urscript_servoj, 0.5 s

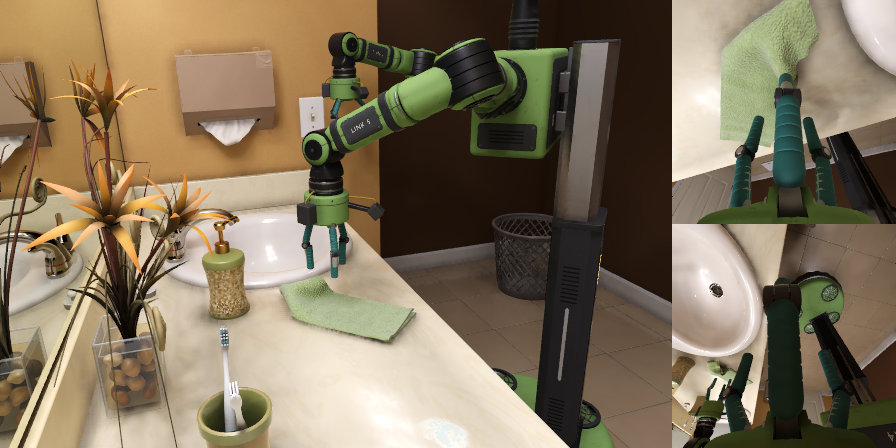R joints 96 3 -78 70 -89 103 -112, 496 42 1054, 0 0 -100, 0 -100 0, 102. L joints 49 107 -74 110 92 -64 50, 283 522 879, 0 1 -100, 72 -70 0, 61. Torso joints 725. Camera -198 1319 1272, 48 -82 -32, -87 -49 -4
servoj([1.6671, 0.0458, -1.3598, 1.2294, -1.5499, 1.8060, -1.9462]) # right
rq_move(0) # right
servoj([0.8527, 1.8619, -1.2899, 1.9186, 1.6077, -1.1146, 0.8800]) # left
rq_move(102) # left
set_torso([0.725])

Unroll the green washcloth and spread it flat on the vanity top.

servoj([1.6666, 0.0461, -1.3604, 1.2310, -1.5510, 1.8049, -1.9452]) # right
servoj([0.8853, 2.3035, -1.5821, 2.1575, 1.6817, -0.8820, 0.7635]) # left
rq_move(81) # left
